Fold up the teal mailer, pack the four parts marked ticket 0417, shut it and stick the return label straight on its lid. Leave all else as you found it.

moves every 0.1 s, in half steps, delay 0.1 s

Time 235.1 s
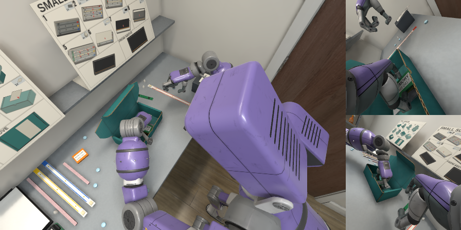C556 R500661389466594494408466482030t516516607i516577607m506543574r490540566e591669378 L464689356474596511461500408024t516480607i516425607m506455563r490457556e475667261

Lt500495499i500504500
Lt500500501i500501500
Lt500501500i500499500
Lt499502500i500498499
Lt499502500
Lt499503502i499498501
Lt500505505i499495506m500501504r500501504
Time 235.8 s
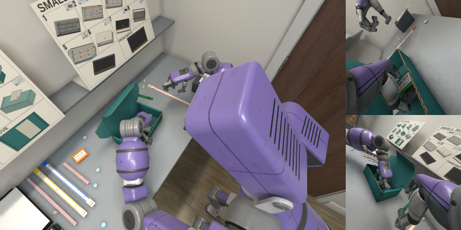C556 R500661389466594494408466482030t516516607i516577607m506543574r490540566e591669378 L464689355474596511461500408028t515483607i516423607m506455563r490457556e475667261

L500500500t500505504i499496505m500502507r500502506
Lm500501509r500502508
hold
Lm500499504r500501504
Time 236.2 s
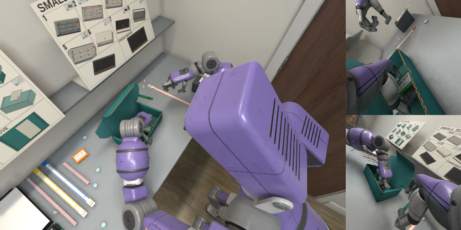C556 R500661389466594494408466482030t516516607i516577607m506543574r490540566e591669378 L464689355474596511461500408034t515488611i515419612m506457572r490460563e475667261

hold
Lm500500502r500500502
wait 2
L500464500t500502503i500498504
L498428494
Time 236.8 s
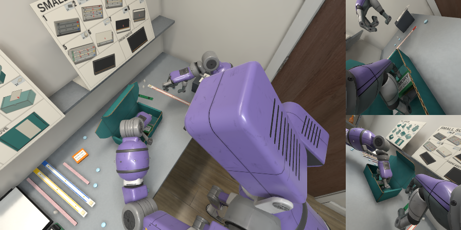C556 R500661389466594494408466482030t516516607i516577607m506543574r490540566e591669378 L464687355474596511461500408035t515488612i515419612m506457574r490460566e474666261

L493420477i500498502
L487436454
L479452433499490498500
L476470424500480494500
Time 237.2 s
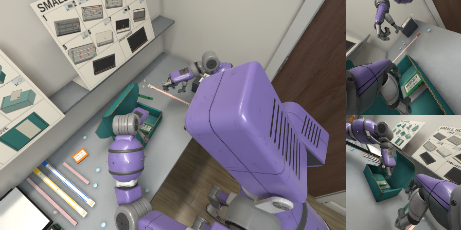C556 R500661389466594494408466482030t516516607i516577607m506543574r490540566e591669378 L462672347474596511463500407038t515489614i515417615m506457574r490460566e470661257

L472482418500472492500
L468488418500466492500
L464494419502462491500
L462496419502462491500
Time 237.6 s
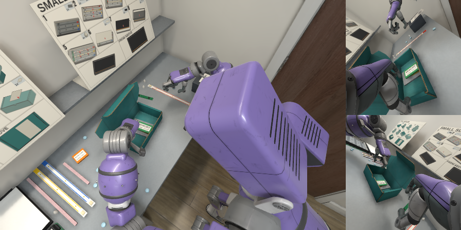C556 R500661389466594494408466482030t516516607i516577607m506543574r490540566e591669378 L455669329478597506486503401038t515489614i515417615m506457574r490460566e467664243

L460498420502462491500
L456502419502462491500
L450506427502462491500
L440506436500462492500
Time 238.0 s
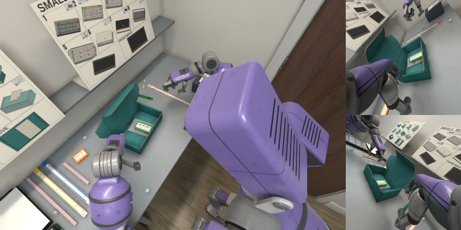C556 R500661389466594494408466482030t516516607i516577607m506543574r490540566e591669378 L446669312483599503515505401038t515489614i515417615m506457574r490460566e467666229

L428510458500462492500
L417514480502462491500
L410516499502462491500
L409518509502462491500
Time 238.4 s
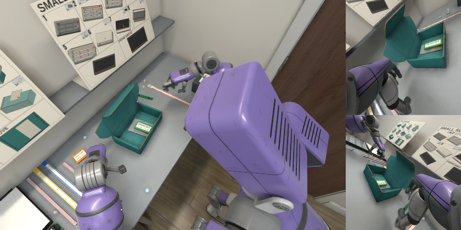C556 R500661389466594494408466482030t516516607i516577607m506543574r490540566e591669378 L429672307490600500542504409038t515489614i515417615m506457574r490460566e467665227

L413520515502462493500
L414520518502462493500
L415522522502462493500
L417526530502464493500
